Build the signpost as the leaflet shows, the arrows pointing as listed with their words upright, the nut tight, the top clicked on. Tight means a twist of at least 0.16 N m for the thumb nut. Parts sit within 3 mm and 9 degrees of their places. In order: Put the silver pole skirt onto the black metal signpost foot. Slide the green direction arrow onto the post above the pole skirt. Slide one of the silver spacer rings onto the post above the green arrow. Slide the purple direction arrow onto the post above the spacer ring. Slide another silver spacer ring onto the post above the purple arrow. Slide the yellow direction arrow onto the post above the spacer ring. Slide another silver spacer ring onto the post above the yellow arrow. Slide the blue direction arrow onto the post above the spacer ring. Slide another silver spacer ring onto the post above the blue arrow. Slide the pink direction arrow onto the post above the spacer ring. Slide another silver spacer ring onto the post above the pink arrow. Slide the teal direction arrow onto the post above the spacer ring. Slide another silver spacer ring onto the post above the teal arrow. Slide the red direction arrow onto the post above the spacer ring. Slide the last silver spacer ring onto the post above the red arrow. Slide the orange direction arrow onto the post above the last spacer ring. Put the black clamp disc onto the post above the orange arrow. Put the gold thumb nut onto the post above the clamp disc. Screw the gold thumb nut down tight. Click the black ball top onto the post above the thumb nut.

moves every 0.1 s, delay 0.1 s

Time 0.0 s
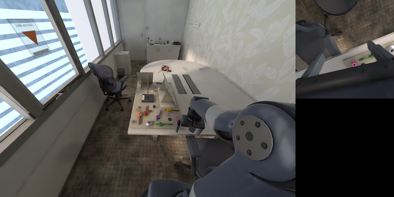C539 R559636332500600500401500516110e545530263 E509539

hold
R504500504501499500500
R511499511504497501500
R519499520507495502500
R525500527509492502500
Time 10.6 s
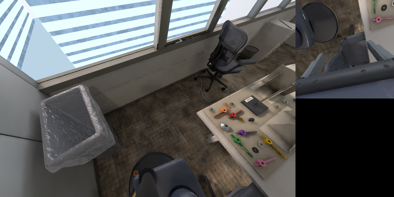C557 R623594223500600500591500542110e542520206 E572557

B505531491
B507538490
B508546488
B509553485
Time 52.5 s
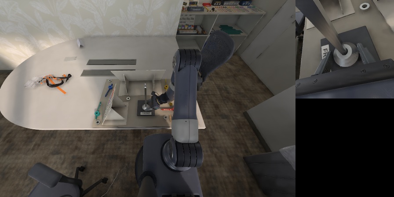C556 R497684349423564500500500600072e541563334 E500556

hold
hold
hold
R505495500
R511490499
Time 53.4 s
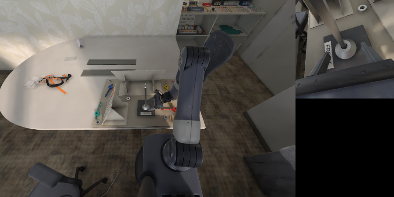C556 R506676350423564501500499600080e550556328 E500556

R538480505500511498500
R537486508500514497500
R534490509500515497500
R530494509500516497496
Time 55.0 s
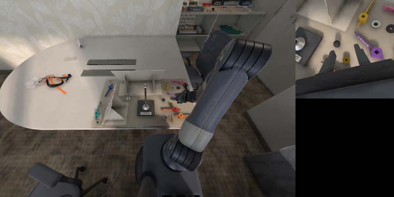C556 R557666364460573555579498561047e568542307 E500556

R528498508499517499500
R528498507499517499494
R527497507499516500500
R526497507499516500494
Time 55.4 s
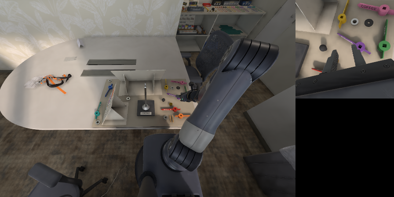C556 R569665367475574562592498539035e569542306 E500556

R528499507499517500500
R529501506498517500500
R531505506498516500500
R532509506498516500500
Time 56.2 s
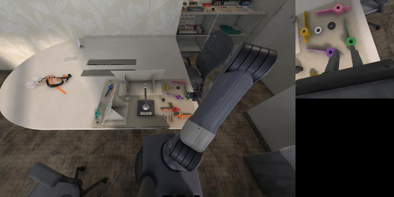C556 R593673372500577564600500500032e577549311 E500556

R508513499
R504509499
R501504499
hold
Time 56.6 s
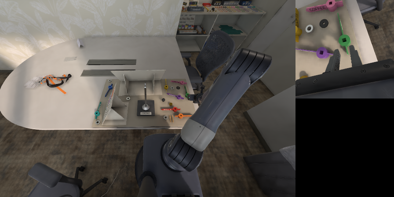C556 R596678371500577564600501500026e580553313 E500556

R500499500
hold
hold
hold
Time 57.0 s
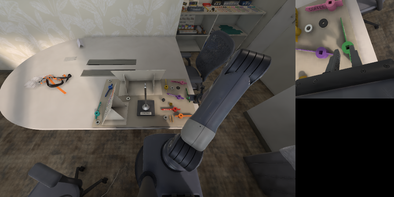C556 R596678371500577564600500500026e580553313 E500556

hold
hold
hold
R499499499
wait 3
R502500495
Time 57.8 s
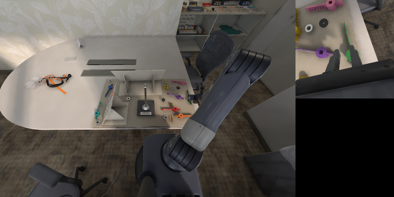C556 R596678371500577564600500500026e580553313 E500556

R503501491500500499500
R505501485
R507502481
R507504480
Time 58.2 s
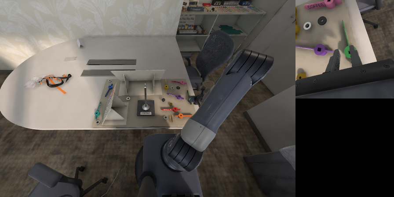C556 R597679367500577564600500500026e583553310 E500556

R505506481
R503507485
R501507490
R500505495
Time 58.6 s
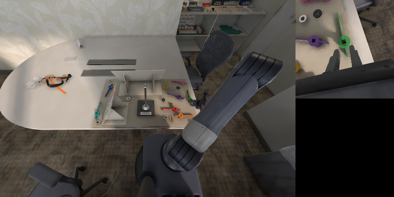C556 R599681360500577564600500500026e587554309 E500556

hold
hold
hold
R500501500500500500503
R500503501
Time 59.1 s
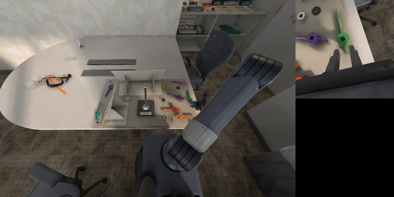C556 R599682359500577564600500500027e587555309 E500556

R500504502500500500494
R500505502500500500490
R500506501
R499505501
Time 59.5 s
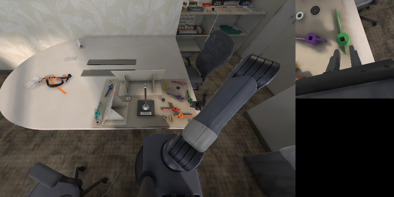C556 R599685360500577564600500500019e588557310 E500556

R499505501
R500505501
R500505501
R500505502
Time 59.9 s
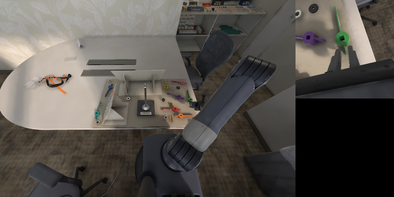C556 R599687360500577564600500500019e589559312 E500556

R500505502
R500505502
hold
R499501500
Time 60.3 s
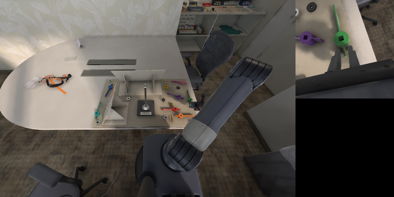C556 R599689361500577564600500500019e589561313 E500556

hold
hold
R500499499500499500481
hold
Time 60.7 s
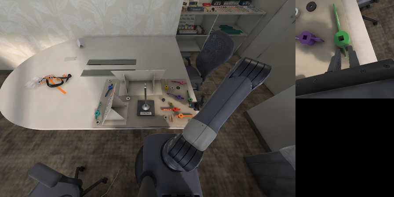C556 R599690361500577564600500501018e590561313 E500556

hold
hold
hold
hold
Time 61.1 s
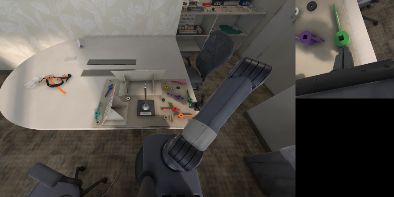C556 R599689361500577564600500501002e590561313 E500556

R500493500
R500485500
R499476499
R499468499
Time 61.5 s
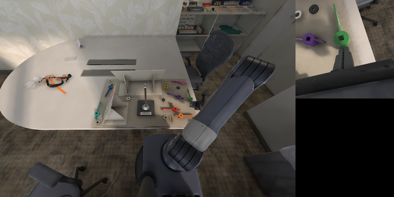C556 R599684361500577564600500501002e587556310 E500556

R499459499
R497454499500498500500
R493454497500495500500
R488455496501491501500
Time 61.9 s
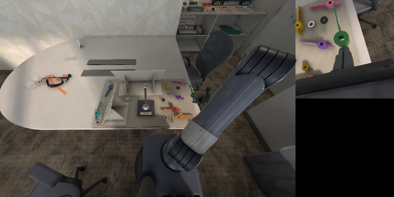C556 R598665361498577564600499504002e577542299 E500556

R482459494501487501500
R478466492500484500500
R476471492500483500500
R477475492500483501500
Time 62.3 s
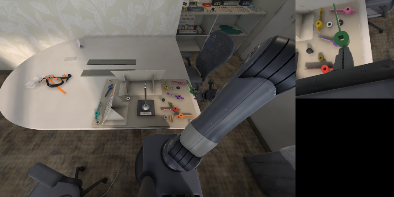C556 R589649358484576562597499525002e568533289 E500556

R477477493500483501500
R477478494500483500500
R476477494500482500500
R476477494500482500500
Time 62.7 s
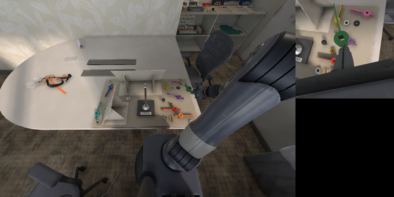C556 R579639355468577556587500549002e561529283 E500556

R476478494500483500500
R476478494500483501500
R476477494500483501500
R475477494500483500500
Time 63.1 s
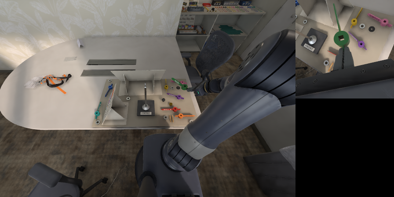C556 R568630353455577546572500570002e556527278 E500556

R475477495500483500500
R475477495500483501500
R475477495500482501500
R475478495500483501500
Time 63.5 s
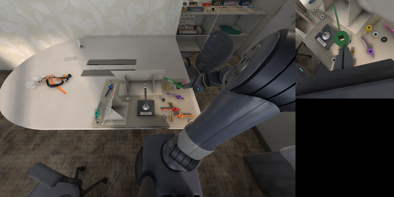C556 R557620351445577533551500586002e551525275 E500556

R474477496500483501500
R472477496500483500500
R469479496500483500500
R465481495500483501500
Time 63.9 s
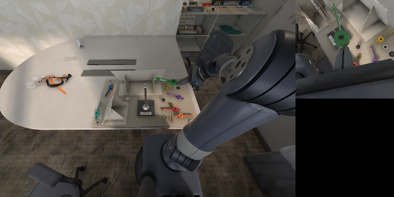C556 R545610349439577518528500596002e547524273 E500556

R459485495500484501500
R457488496501486501500
R460494496501490501500
R465498497500493501500
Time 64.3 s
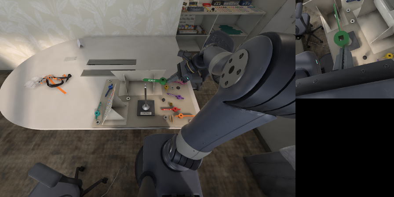C556 R527606347436577505507500600002e543524271 E500556

R472500498500495500500
R478500498500496500500
R484500498
R490500499500499501500
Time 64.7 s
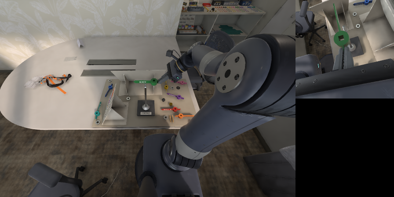C556 R517606347436577501501500600002e542524271 E500556

R495499499
hold
hold
R501500500
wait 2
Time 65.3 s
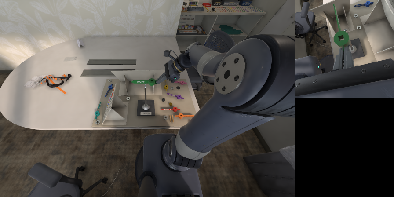C556 R515606346436576500501500600002e542524271 E500556

R501500500
R502500500
hold
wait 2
R497500501
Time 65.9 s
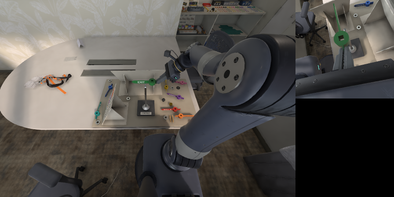C556 R516606347436576500501500600002e542524271 E500556

R492499502
R488499503
R485500504
R483500505
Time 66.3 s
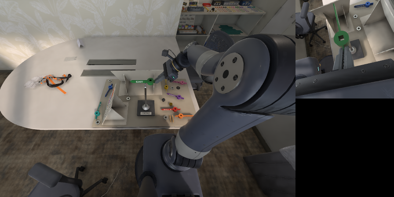C556 R512606348436577500500500600002e541524272 E500556

R484501505
R489503503
R495505501501500500500
R499504500
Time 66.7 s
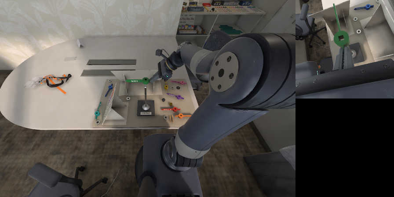C556 R506607350436577500501500600002e540524274 E500556

hold
hold
hold
R501500499
R501503499
